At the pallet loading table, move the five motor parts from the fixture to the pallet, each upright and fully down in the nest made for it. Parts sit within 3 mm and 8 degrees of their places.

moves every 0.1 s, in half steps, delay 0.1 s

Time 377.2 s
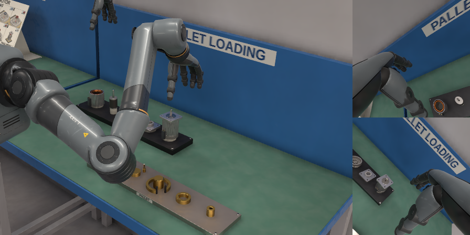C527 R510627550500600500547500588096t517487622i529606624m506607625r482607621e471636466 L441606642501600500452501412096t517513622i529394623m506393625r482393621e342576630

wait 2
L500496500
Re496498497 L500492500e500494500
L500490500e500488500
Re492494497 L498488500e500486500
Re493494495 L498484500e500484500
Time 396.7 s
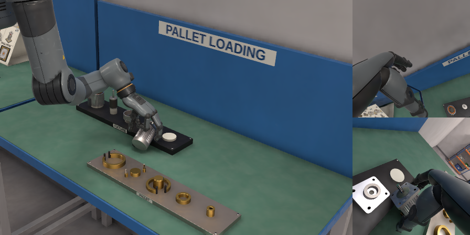C527 R481679578499600497590499456086t517495624i528597625m506598625r487540567e430611508 L441531642501600500452501412096t517513622i529394623m506393625r482393621e342501630

R500508500
R498508500
hold
hold
hold
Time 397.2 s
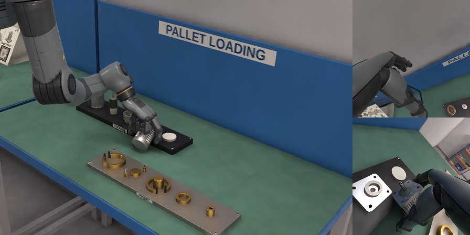C527 R481681578499600497590499456086t517495624i528597625m506598625r487540567e430611509 L441531642501600500452501412096t517513622i529394623m506393625r482393621e342501630

R502500498t500504500i499494500m500495500
R505502497t500510500i499489500m500489500
Rt500511500i499487500m500488500
R502500498t499510500i499488500m500488500
Rt499510500i499488500m500488500
Rt500510500i500495500m500489500
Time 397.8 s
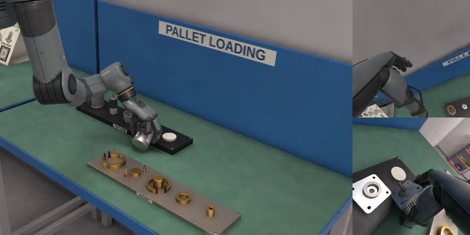C527 R482681578499600497590499456059t517507624i527582625m506584625r487540567e430611508 L441531642501600500452501412096t517513622i529394623m506393625r482393621e342501630

Rt500509500i500501500m500501500
Rt500501500i500499500m500499500
Rt501508499i499493499m500494498r500500498
Rt501514498i499488499m500488497r500500497
Rt501517497m500489497
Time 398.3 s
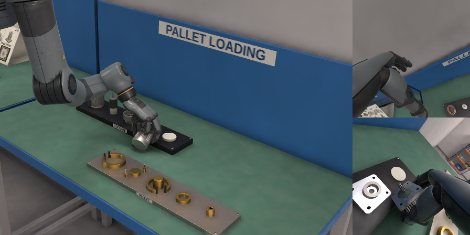C527 R482681578499600497590499456049t517513624i526578625m506580624r487540564e430611508 L441531642501600500452501412096t517513622i529394623m506393625r482393621e342501630

Rt501520497i499487499m500487498r500500497
Rt501521497i499487498r500500497
R498498500
Ri499488498r500500497
hold
hold
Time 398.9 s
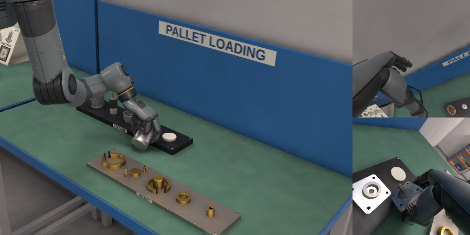C527 R482681578499600497590499456048t516513624i526577625m506579625r487540560e430611508 L441531643501600500452501412096t517513622i529394623m506393625r482393621e342501630

Rr500501498
hold
hold
Rr500501498
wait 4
R498494500
R496490499
R498484500
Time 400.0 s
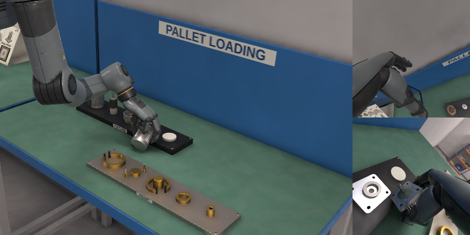C527 R482681577499600497590500456049t516513624i526577625m506579625r487542556e430611508 L441531643500600500452501412096t517513622i529394623m506393625r482393621e342501630

R500480498
R500480498e507498493
R498482498
R498478498
R498482498
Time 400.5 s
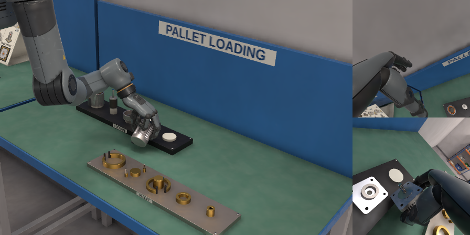C527 R482677577499600497590500456049t516513624i526577625m506579625r487542556e431610506 L441531643501600500452501412096t517513622i529394623m506393625r482393621e342501630

hold
R500494500
hold
hold
hold
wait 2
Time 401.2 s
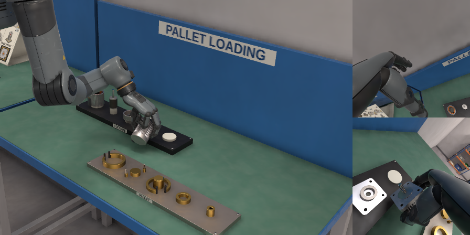C527 R482676577499600497590500456049t516513624i526577625m506579625r487542556e431610506 L441531643500600500452501412096t517513622i529394623m506393625r482393621e342501630

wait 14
Re480504509
Re466506513
R496494499500500502500e468504511
R496492497502498502500e477502502
R498492498504496503500e485500495
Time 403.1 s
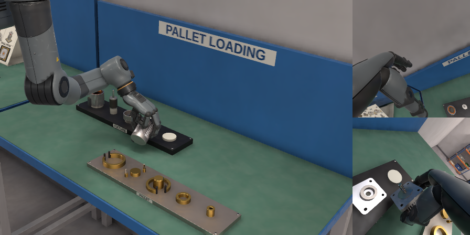C527 R482676577498600497590501456049t516513624i526577625m506579625r487542556e425611508 L441531643500600500452501412096t517513622i529394623m506393625r482393621e342501630

R501492496505496505500e491500490
R501492496507494505500
R499492496507494505500
R499490496507496507500
R499490496507494507500
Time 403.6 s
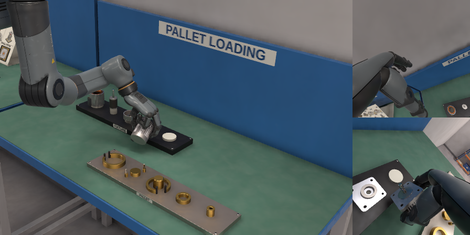C527 R481675576492600503592508461049t516513624i526577625m506579625r487542556e423611505 L441531642500600500452501412096t517513622i529394623m506393625r482393621e342501630

R499492496509494508500
R497492495509494508500t503521496m500488496r500501500
R497492495511494508500
R497490493511494506500
R497492491511494506500
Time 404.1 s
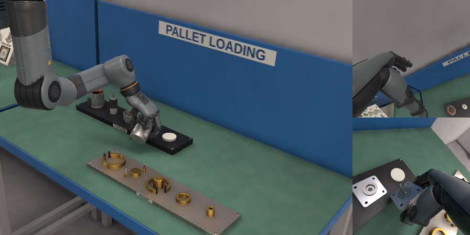C527 R481674575485598512593518468048t517513623i526577625m506578625r486543556e422611500 L441531643500600500452501412096t517513622i529394623m506393625r482393621e342501630

R497492491511494508500
R497492491511494508500
R496490489513494506500
R496490487513494506500
R496490489513494506500
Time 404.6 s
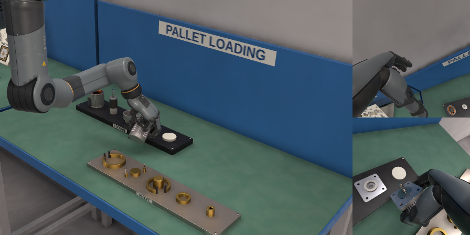C527 R480673573478595522593527476048t517513623i526577625m506578625r486543556e420610493 L441531643500600500452501412096t517513622i529394623m506393625r482393621e342501630

R494490489515496505500
R494492489515496505500t501521497
R492492487515496505500
R492492487515496505500
R492492487516496503500
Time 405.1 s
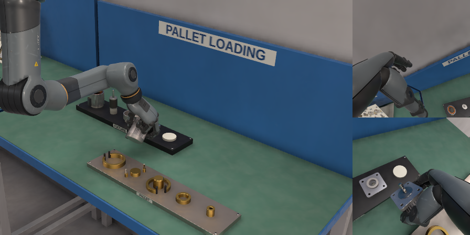C527 R478672570472590534593534484048t516513623i526577625m506579625r486543556e416607486 L441531643500600500452501412096t517513622i529394623m506393625r482393621e342501630

R492492487516496503500
R492492485516498503500
R492492485514498500500
R490492484514498500500
R489494482516498499500e487484467
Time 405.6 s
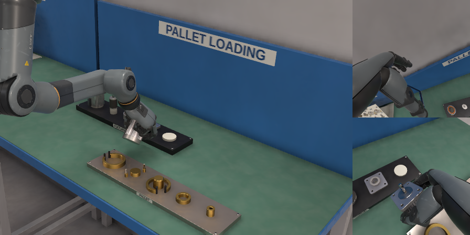C527 R476671567470584546592537492048t516513623i526577625m506579625r486543556e412604479 L441531643500600500452501412096t517513622i529394623m506393625r482393621e342501630

R491494482516500499500e485484467
R489494482516500499500e482484473
R488492484517500497500e480484476
R489492482515500496500e480482476
R489492482515502496500e479484478
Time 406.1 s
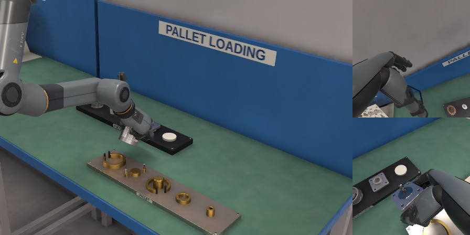C527 R474670563471577557593536498048t515513623i526577625m506579625r486543556e408601472 L441531642500600500452501412096t517513622i529394623m506393625r482393621e342501630

R489494480515502494500e477484480
R487494480513502494500e476484484
R487494480513502494500t504521497m500487497e476484486
R487494482513502492500e474484488
R487496482513504492500e475486490
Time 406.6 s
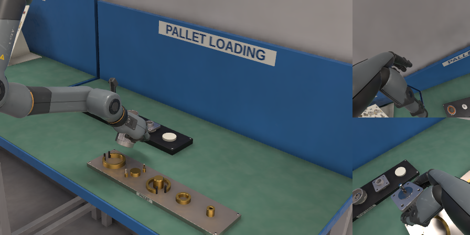C527 R471670559476570567595531501048t515513623i526577625m506579625r486543556e402597467 L441531642500600500452501412096t517513622i529394623m506393625r482393621e342501629

R487496482511504492500e475486492
R487494482511504492500e472486495
R487494482511504492500
R487496480510504491500
R487498482510504491500
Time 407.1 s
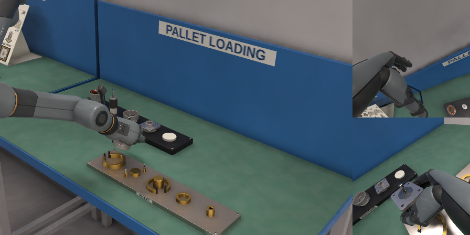C527 R468669554484564575597524500048t516513623i526577625m506579625r486543556e394593466 L441531643500600500452501412096t517513622i529394623m506393625r482393621e342501629

R487498482510504491500
R486498484510504489500
R488498484508504489500
R488500484508504491500
R488500484506504491500
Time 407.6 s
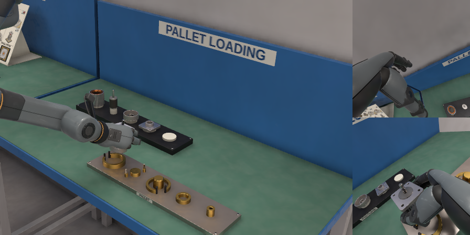C527 R465669550494558581599514498048t516513623i526577625m506579625r486543556e386590467 L441531643500600500452501412096t517513622i529394623m506393625r482393621e342501629

R488500484506506491500t505521497
R488498486506506491500
R490498488506504491500
R490498488506504491500
R490500486503504492500e494494497
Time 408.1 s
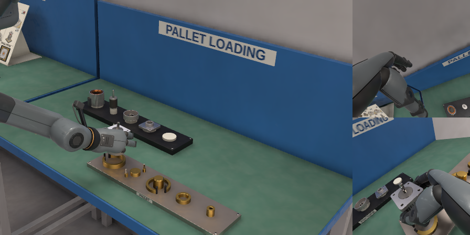C527 R463670547502554584600506494048t517512623i526576625m506578625r486543556e382589469 L441531643501600500452501412096t517513622i529394623m506393625r482393621e342501630

R492500489503502492500
R491498490503502494500
R491498490503502494500
R493498493501502494500
hold
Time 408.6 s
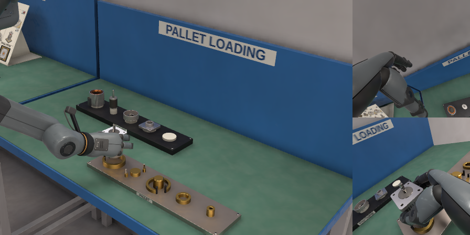C527 R461671544507552585600500492048t517512623i526576625m506578625r486543556e380588469 L441531642500600500452501412096t517513622i529394623m506393625r482393621e342501630

hold
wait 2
Rt502522497
hold
hold
R498500500e507500495
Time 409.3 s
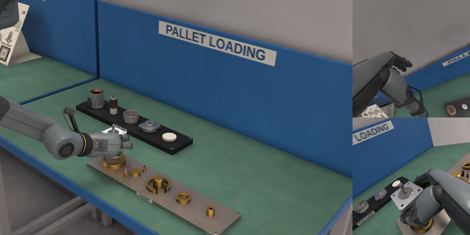C527 R461671544508552585600499491048t516512623i526576625m506578625r486543556e380588470 L441531642501600500452501412096t517513622i529394623m506393625r482393621e342501630

R500502500e509502495
R500504500500502500500e506504499
R498504500
R498502502
R498502500
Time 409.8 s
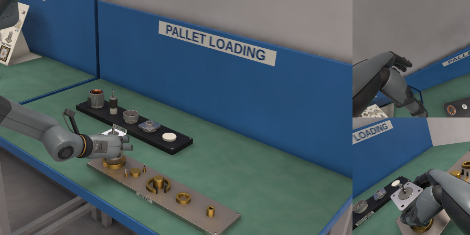C527 R461672544509551585600499491048t515512623i526576625m506578625r486543556e381588469 L441531642500600500452501412096t517513622i529394623m506393625r482393621e342501630

hold
R498498498t505522497
hold
hold
R500498500500502500500
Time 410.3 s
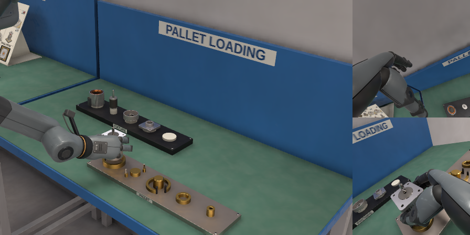C527 R461673545509551585600499491048t516512624i526576625m506578625r486543556e381589470 L441531642501600500452501412096t517513622i529394623m506393625r482393621e342501630

Re503500496
R498498500502502502500
R498500498
R498502498
Re509500495
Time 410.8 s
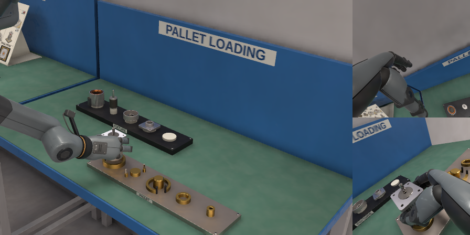C527 R461673545509551586599500489048t517512624i526576625m506578625r486543556e382589469 L441531643501600500452501412096t517513622i529394623m506393625r482393621e342501629

R498500500
R500502500e507500493
R500502498e507502493
R500500498e507500495
R498500498e507500495
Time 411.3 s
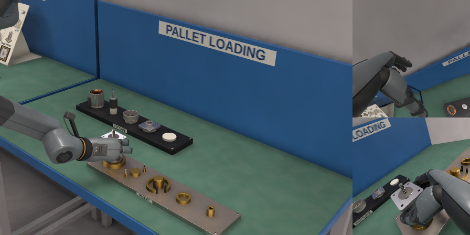C527 R461674545509551586599500489048t517512624i526576625m506578625r486543556e384589468 L441531643501600500452501412096t517513622i529394623m506393625r482393621e342501630

R498502500e507502495
R500502500e505502497
R500500500e504502501
R498502498e502500500
R498502500e502502500
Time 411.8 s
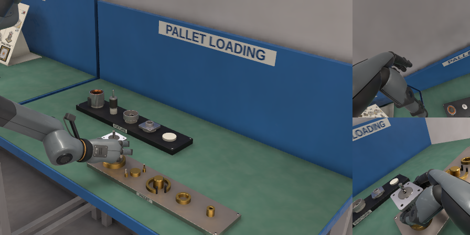C527 R461675545509551586599500489048t517512624i526576625m506578625r486543556e385589467 L441531642501600500452501412096t517513622i529394623m506393625r482393621e342501630

R498496500
hold
L498498500
hold
hold
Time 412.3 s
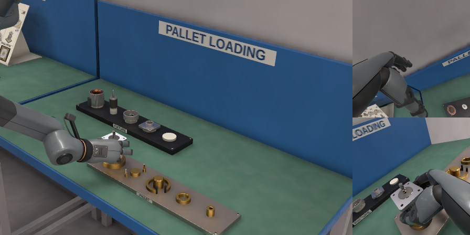C527 R461676545509551586599500489048t517512624i526576625m506578625r486543556e385589467 L441531643500600500452501412096t517513622i529394623m506393625r482393621e342501630

hold
hold
R498498500
R498500500t502522497
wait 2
R498498500
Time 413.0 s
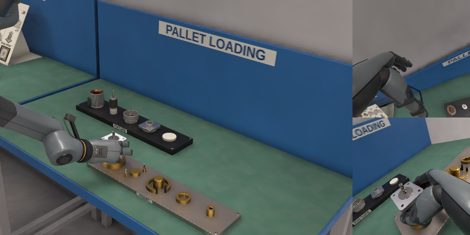C527 R461676545509551586599500489048t516512623i526576625m506578625r486543556e386590467 L441531642501600500452501412096t517513622i529394623m506393625r482393621e342501629

R498500500
hold
R500500498
R498502498
R498502500t505522497i500490498
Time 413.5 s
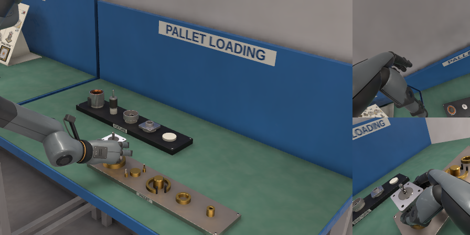C527 R461677545509551586599500489048t515512623i526576625m506578625r486543556e386590467 L441531642501600500452501412096t517513622i529394623m506393625r482393621e342501629

R498500500
R498500500
R498502500
R498502500
R498502500
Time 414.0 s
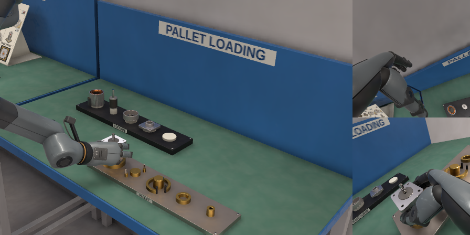C527 R461678545509551586599500489048t516512624i526576624m506578625r486543556e387591468 L441531642500600500452501412096t517513622i529394623m506393625r482393621e342501629

R498500500
R498500498
R498502498
hold
hold
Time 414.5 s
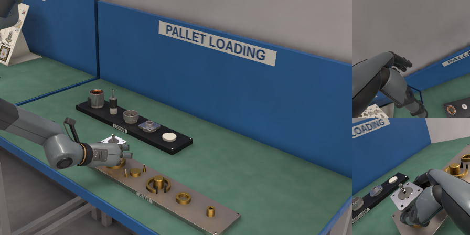C527 R461679545509551586599500489048t517512624i526576624m506578625r486543556e388591468 L441531642501600500452501412096t517513622i529394623m506393625r482393621e342501629

R498500500
R500496500
R500496498
hold
R498494498
hold
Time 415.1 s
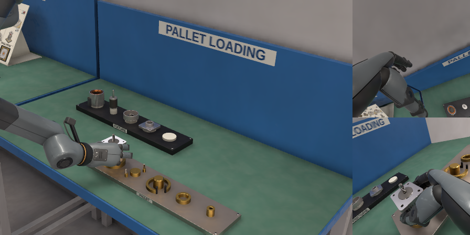C527 R461678544509551585599500489048t516512624i526576624m506578625r486543556e387591467 L441531643501600500452501412096t517513622i529394623m506393625r482393621e342501629

R496494499
R496494501
hold
R498498500
hold
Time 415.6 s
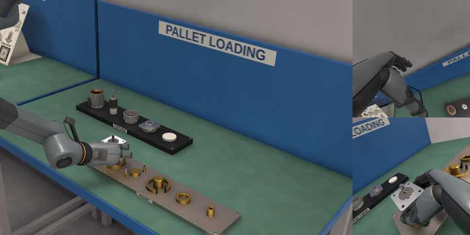C527 R461678544509551586599500489048t516512624i526576624m506578625r486543556e387591468 L442531642500600500452501412096t517513622i529394623m506393625r482393621e342501629

R498500500
R498502500
hold
R498502500
R498500500
R498498502
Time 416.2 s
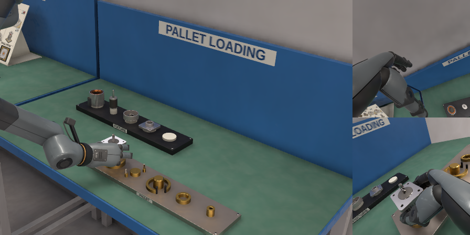C527 R461679545510551586599500489048t517512624i526576624m506578625r486543556e387591468 L441531642501600500452501412096t517513622i529394623m506393625r482393621e342501629

R497498504
R499496504
R500494502
R500496500
R500498500
hold
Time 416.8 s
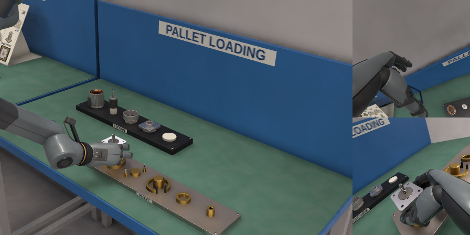C527 R461679545509551585599500489048t516512624i526576624m506578625r486543556e387591468 L441531642501600500452501412096t517513622i529394623m506393625r482393621e342501629

R498500500
R500500500
R502500502
hold
R502498500
R502496498
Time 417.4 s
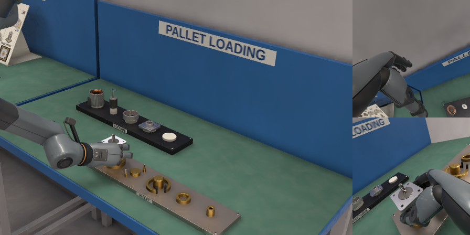C527 R461679545509551586599500489048t516512624i526576624m506578625r486543556e387591468 L441531642501600500452501412096t517513622i529394623m506393625r482393621e342501629

R500498498
R500500500
hold
R500502500
R500502498
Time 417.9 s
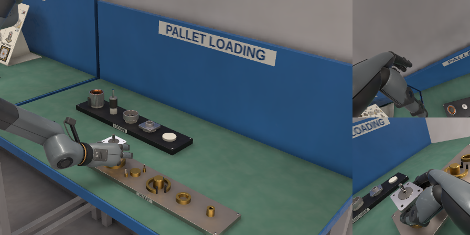C527 R461679545509551586599500489048t517512624i526576624m506578625r486543556e387591468 L441531642501600500452501412096t517513622i529394623m506393625r482393621e342501629

R501498496
hold
hold
R497494495
R497496495
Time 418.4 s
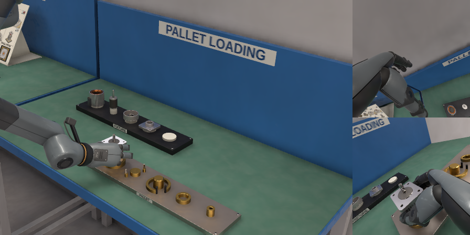C527 R461678544509551586599500489048t517512624i526576624m506578625r486543556e387591467 L441531643501600500452501412096t517513622i529394623m506393625r482393621e342501629

R496496497
R496494499
R498496502i500490499m499488496
R498500500
R498500500
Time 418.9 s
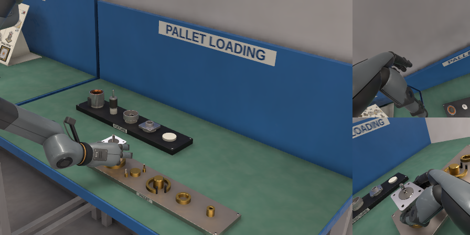C527 R461678544509551586599500489048t517512624i526576625m506578625r486543556e387591467 L441531642500600500452501412096t517513622i529394623m506393625r482393621e342501629

R498500500
hold
R496500497
R495500495
R494498497
R496496499
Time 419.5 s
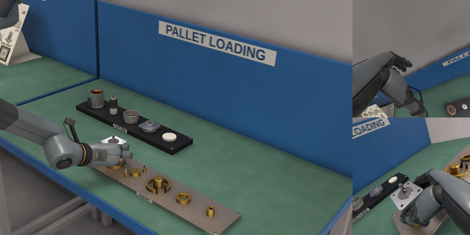C527 R461679545510551586599500489048t517512624i526576625m506578624r486543556e387591467 L441531643500600500452501412096t517513622i529394623m506393625r482393621e342501629

R498498500
R498500500
hold
R498502500
hold
R495498503
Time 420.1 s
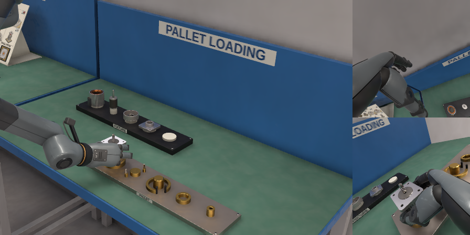C527 R461679545510551586599500489048t517512624i526576625m506578624r486543556e387591468 L441531642501600500452501412096t517513622i529394623m506393625r482393621e342501629

R496498501
R498500502
R500500500
hold
hold
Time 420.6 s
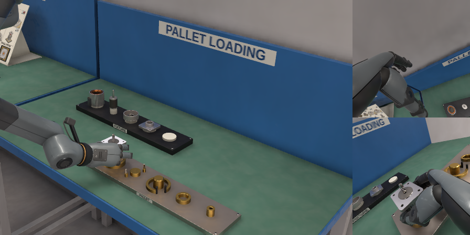C527 R461679545509551586599500489048t517512624i526576625m506578624r486543556e387591468 L441531642501600500452501412096t517513622i529394623m506393625r482393621e342501629

R498496502
R499494504
R499496504
R499494504
R501494506
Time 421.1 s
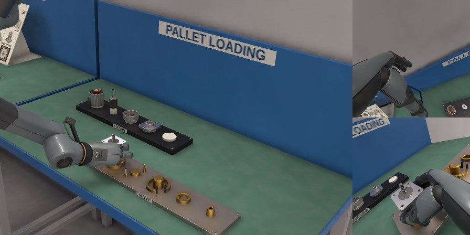C527 R461679545509551585599500489048t516512624i526576625m506578624r486543556e387591468 L441531642500600500452501412096t517513622i529394623m506393625r482393621e342501629

hold
R500498502
R500498500
R500500500
hold
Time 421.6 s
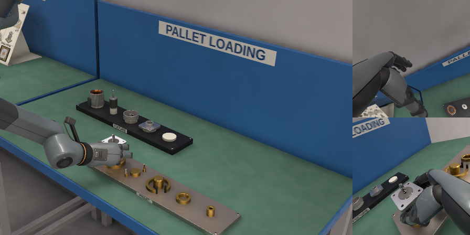C527 R461679545509551585599500489048t516512624i526576625m506578624r486543556e387591468 L441531642501600500452501412096t517513622i529394623m506393625r482393621e342501629

R500500502
R502500502
R504498503
R502496500
R500498500
hold
R500500500
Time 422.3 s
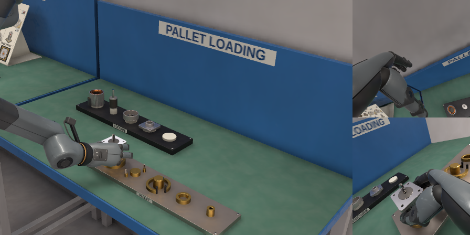C527 R461679545509551586599500489048t517512624i526576625m506578624r486543556e387591468 L441531642501600500452501412096t517513622i529394623m506393625r482393621e342501629

R500502500
R502500500
R504498499
hold
R505496497t502522497i500490498m499488497
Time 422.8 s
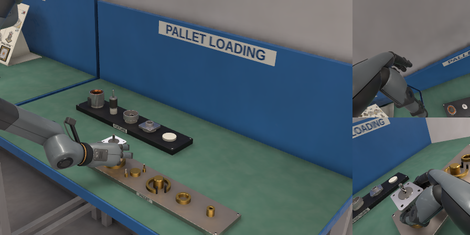C527 R461679545509551586599500489048t517512624i526575625m506578624r486543556e388591468 L441531642501600500452501412096t517513622i529394623m506393625r482393621e342501629

R501494496
R500496498
R500500500
hold
R500500498
